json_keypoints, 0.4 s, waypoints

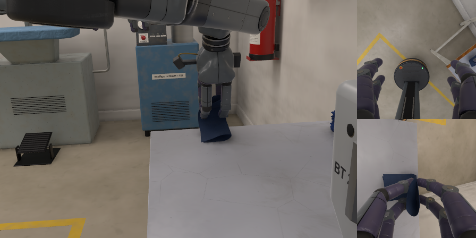R 515 -415 57, 26 25 -93, 67 65 36, 0, tips 22 -11 175, 22 9 174, -22 9 174, -22 -10 175. L 531 -67 253, 0 0 -100, 0 -100 0, 151, tips 22 88 176, 22 -88 176, -22 -88 176, -22 88 176. Camera -180 -934 330, 70 64 -32, 66 -75 -4
{"right": {"points": [484.2, -445.0, 169.1, 508.6, -421.1, 53.7, 521.9, -408.1, 60.9], "thumb": [22.1, -10.5, 175.1], "index": [22.1, 8.5, 174.2], "middle": [-22.1, 9.0, 174.4], "ring": [-22.1, -10.0, 174.7]}, "left": {"points": [530.8, -67.2, 373.1, 530.8, -152.8, 253.0, 530.7, 18.5, 253.1], "thumb": [22.1, 87.6, 175.9], "index": [22.1, -87.6, 175.9], "middle": [-22.1, -87.6, 175.9], "ring": [-22.1, 87.7, 175.9]}}

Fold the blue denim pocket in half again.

{"right": {"points": [484.1, -445.1, 169.1, 508.4, -421.2, 53.6, 521.7, -408.1, 60.9], "thumb": [22.1, -3.5, 172.1], "index": [22.1, 0.8, 170.7], "middle": [-22.1, -0.9, 170.4], "ring": [-22.1, 0.0, 170.7]}}
